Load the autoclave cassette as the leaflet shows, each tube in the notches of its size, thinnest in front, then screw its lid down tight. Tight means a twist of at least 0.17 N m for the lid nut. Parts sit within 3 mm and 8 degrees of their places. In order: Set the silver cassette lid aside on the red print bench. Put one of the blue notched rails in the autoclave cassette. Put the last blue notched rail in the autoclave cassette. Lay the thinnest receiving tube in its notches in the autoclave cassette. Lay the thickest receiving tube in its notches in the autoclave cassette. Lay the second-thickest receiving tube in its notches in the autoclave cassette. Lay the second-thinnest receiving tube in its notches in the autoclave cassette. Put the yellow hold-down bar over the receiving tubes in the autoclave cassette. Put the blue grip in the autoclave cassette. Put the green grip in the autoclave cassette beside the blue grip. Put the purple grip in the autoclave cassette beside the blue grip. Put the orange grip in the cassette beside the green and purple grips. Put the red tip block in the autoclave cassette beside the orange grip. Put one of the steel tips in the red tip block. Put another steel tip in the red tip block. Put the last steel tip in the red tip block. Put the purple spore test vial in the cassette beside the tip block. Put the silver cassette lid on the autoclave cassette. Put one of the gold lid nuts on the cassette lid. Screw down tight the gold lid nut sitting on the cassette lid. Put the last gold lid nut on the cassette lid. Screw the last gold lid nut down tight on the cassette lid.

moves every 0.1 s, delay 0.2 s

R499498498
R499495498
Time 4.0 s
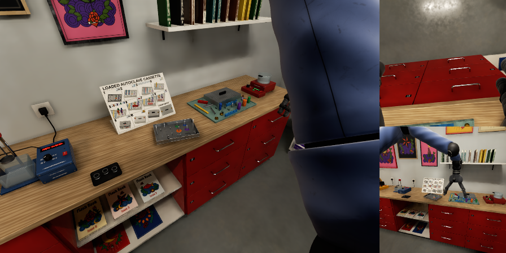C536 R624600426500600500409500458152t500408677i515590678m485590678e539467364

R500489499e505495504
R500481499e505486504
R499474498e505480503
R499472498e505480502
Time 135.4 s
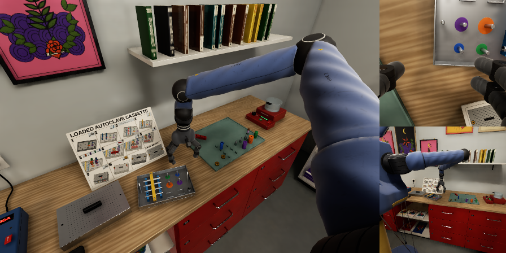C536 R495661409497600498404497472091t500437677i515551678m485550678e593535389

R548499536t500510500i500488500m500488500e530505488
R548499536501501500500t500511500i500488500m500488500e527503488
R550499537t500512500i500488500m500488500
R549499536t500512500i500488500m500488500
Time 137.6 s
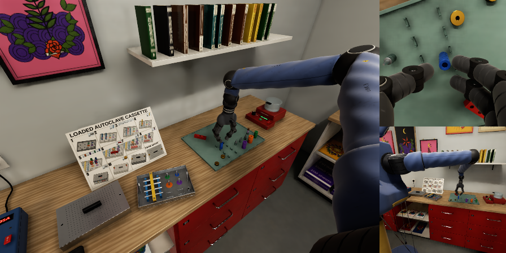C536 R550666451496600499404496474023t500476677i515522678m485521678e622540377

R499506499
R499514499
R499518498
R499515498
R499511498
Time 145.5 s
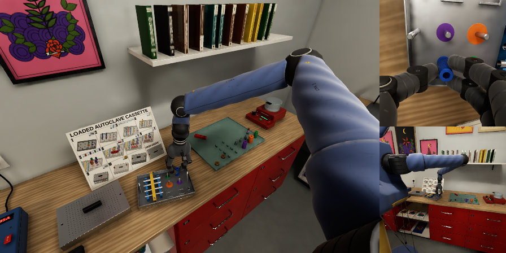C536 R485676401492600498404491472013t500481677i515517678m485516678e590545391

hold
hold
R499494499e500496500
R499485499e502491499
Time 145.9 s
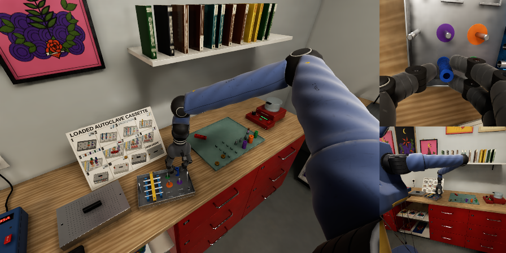C536 R485676401492600498404491472016t500480677i515518678m485518678e590545391

R503476501e510487496
R511472506e517487493
R523474514500499500500t500495500i500505500m500505500e526489490
R538481522500498500500e533493487
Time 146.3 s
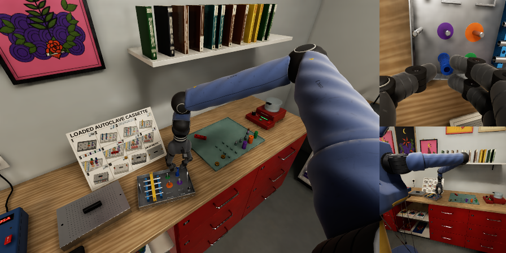C536 R487670401491600499404491472016t500480677i515518678m485518678e592542391

R549490528500496499500e538497485
R554495532500494499500t500498500m500502500e538501484
R556498533500493499500e537501483
R557499534501493499500e532503484
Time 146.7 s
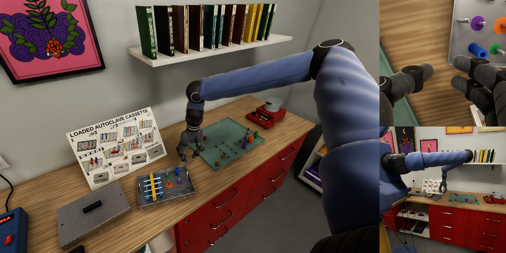C536 R503663412491600498406491468025t500476677i515523678m485523678e605538385

R556498533501493498500e529503485
R555498532501492498500e526503486
R554498532501492499500e522502487
R555498533501492498500e518501489
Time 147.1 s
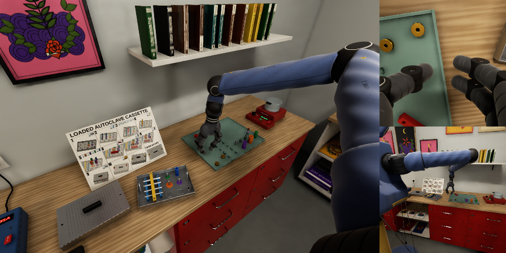C536 R527663426492600497410492458026t500475677i515523678m485523678e619538378

R555499533501493498500e514501491
R556499532501493498500e511502493
R556498532501492498500e511502493
R557498534501492498500e505502497
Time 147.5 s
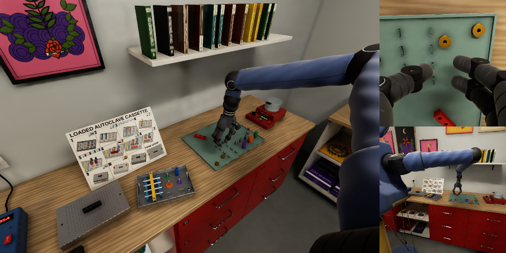C536 R550663441494600497415493448026t500475677i515523678m485523678e628538373

R556498534501493498500e500501500
R556498534501493498500e501511501
R556497533501492498500
R555498532501493498500
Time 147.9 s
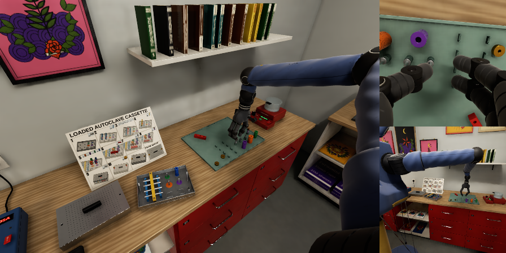C536 R574663455495600497421494438026t500475677i515523678m485523678e631539370

R550497531501494498500
R544498527501496499500
R537499523501497499500
R531501518
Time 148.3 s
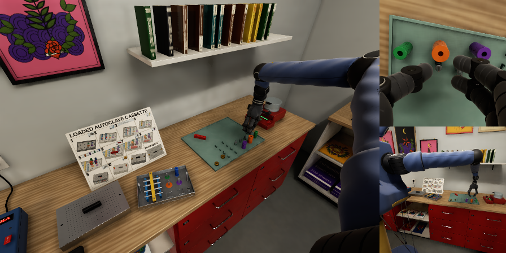C536 R596663469496600496428495431026t500475677i515523678m485523678e630542371

R522503513e485505510
R513505508
R505503503
R500501500501500499500
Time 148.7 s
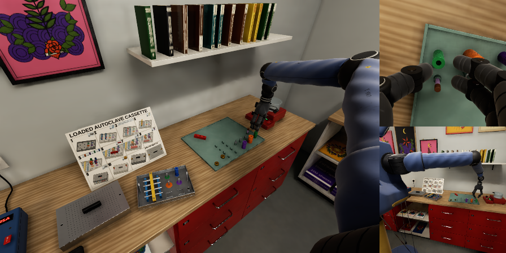C536 R608665477497600496429495430026t500475677i515523678m485523678e626544374

hold
hold
hold
R499506499e494513505
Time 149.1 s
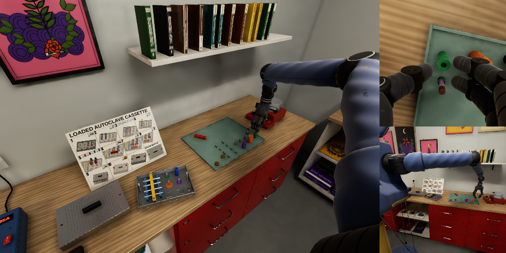C536 R609666477497600497429496430026t500475677i515523678m485523678e625544375

R499514499e494520506
R499518499e492520507
R499515499
R498512498
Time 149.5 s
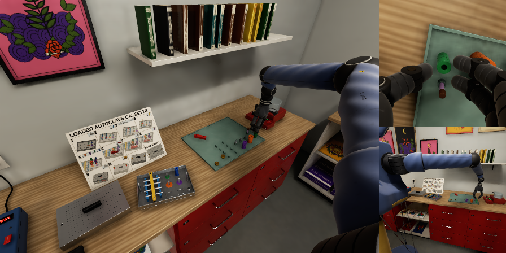C536 R609670478498600497429496430026t500475677i515523678m485523678e625548376

R499506497
R499502497
hold
hold
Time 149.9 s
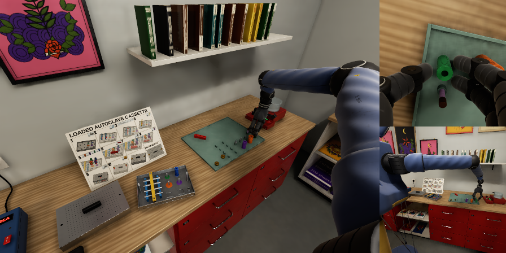C536 R609675477498600497429496430026t500475677i515523678m485523678e624551376

Rt500504500i500495500m500495500
Rt500505500
Rt500505500i500495500m500494500
Rt500505500i500494500m500494500
Rt500505500i500495500m500494500
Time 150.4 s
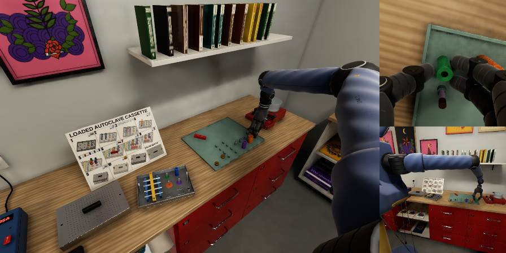C536 R609676478497600497429496430020t500478677i515520678m485520678e624551376

Rt500501500i500498500m500494500
Rt500501499i500498499m500499499
Rt500506498i500495498m500497498
Rt500511496i500492497m500494497
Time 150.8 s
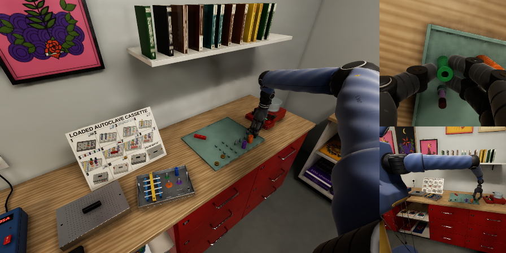C536 R609675478497600497429496430012t500481677i515517679m485514679e624551376

Rt500513495i500490496m500492497
Rm500492497
Ri500489496
hold
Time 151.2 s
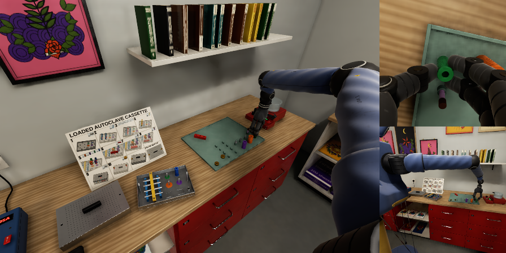C536 R609676478498600497429496430009t500483676i515516678m485513678e624551376

hold
R500497498
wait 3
R499489498
R498479498
R492467495
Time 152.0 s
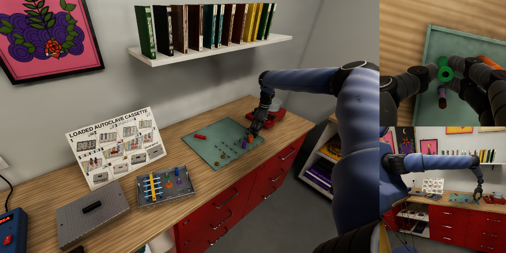C536 R609675477498600497429496430009t500483676i515516678m485513678e624551376

R482462490
R467465481
R454474473e505488495
R445485467e503492497
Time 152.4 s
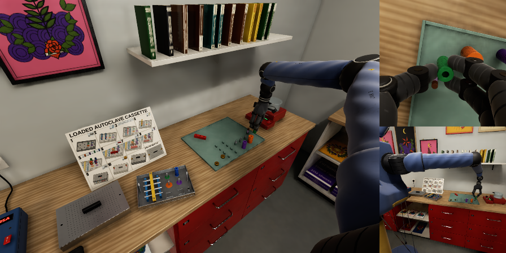C536 R604662475498600498429497430009t500483676i515516678m485513678e628546374

R442493465499499500500e500499500
R442499465e497500502
R442500465
R441498464
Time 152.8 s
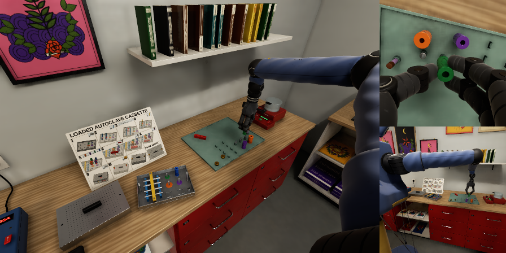C536 R582657462498600498430498429009t500483676i515516678m485513678e632541371

R441497464
R441498464499499501500e485498510
R440500464e482498512
R440500465e480499513
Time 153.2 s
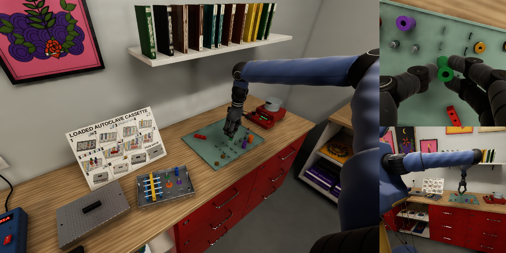C536 R558657448499600498430498429009t500483676i515516678m485513678e630541372

R440499465e478501514
R441499464e475501515
R441499463499499501500e471500516
R440499464e467499517
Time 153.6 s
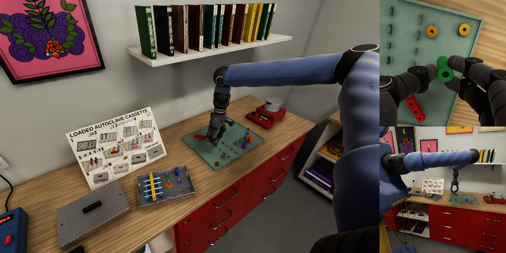C536 R534658434498600498430497429009t500483676i515516678m485513678e622540377

R440499465e465499517
R441499466
R442499466
R444500466e457503516
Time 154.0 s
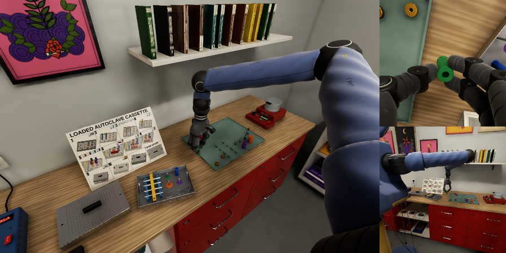C536 R509658419498600497431497428009t500483676i515516678m485513678e609538384

R445501466500499500500e456502515
R450503467e458504513
R456506471e464507511
R466509479e472508508
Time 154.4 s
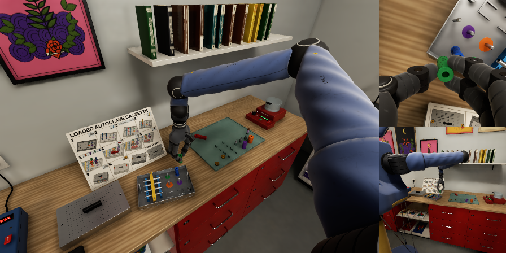C536 R486659405499600497431497427009t500483676i515515678m485513678e591538390

R474512485e478509506
R486513491e488509503
R493509495
R498504498
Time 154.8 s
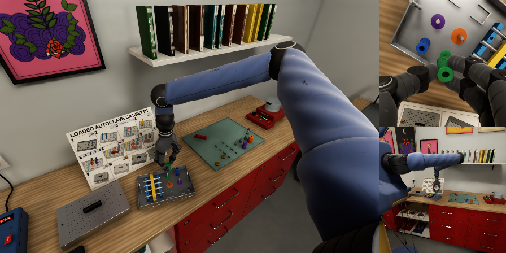C536 R473663398498600497431497427009t500483676i515515678m485513678e577541394

R498500499500500501500
R499499499
hold
hold
